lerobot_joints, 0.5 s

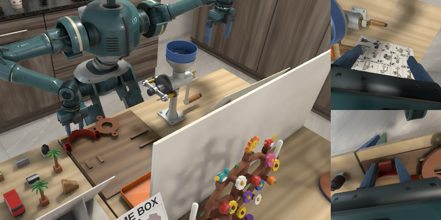R joints 42 91 -63 135 -105 75 -134, 279 -347 810, 1 -1 -100, 0 100 -1, 43. L joints 128 47 -97 88 116 -111 44, 440 265 1150, 0 0 -100, 0 100 0, 110. Torso joints 329. Base. Camera 1192 -697 1682, -58 54 -62, 64 77 7
{"right_j1.pos": 41.9, "right_j2.pos": 91.2, "right_j3.pos": -62.9, "right_j4.pos": 135.2, "right_j5.pos": -105.4, "right_j6.pos": 74.8, "right_j7.pos": -133.6, "right_grip.pos": 39, "left_j1.pos": 128.0, "left_j2.pos": 47.3, "left_j3.pos": -97.1, "left_j4.pos": 87.9, "left_j5.pos": 115.8, "left_j6.pos": -111.4, "left_j7.pos": 44.0, "left_grip.pos": 100, "t1.pos": 328.8, "forward.pos": 0.0, "left.pos": 0.0, "turn_left.pos": 0.0}

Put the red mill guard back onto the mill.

{"right_j1.pos": 41.7, "right_j2.pos": 91.3, "right_j3.pos": -63.1, "right_j4.pos": 135.2, "right_j5.pos": -105.8, "right_j6.pos": 74.5, "right_j7.pos": -133.6, "right_grip.pos": 32, "left_j1.pos": 128.0, "left_j2.pos": 47.3, "left_j3.pos": -97.1, "left_j4.pos": 87.9, "left_j5.pos": 115.8, "left_j6.pos": -111.4, "left_j7.pos": 44.0, "left_grip.pos": 100, "t1.pos": 328.8, "forward.pos": 0.1, "left.pos": 0.0, "turn_left.pos": 0.0}
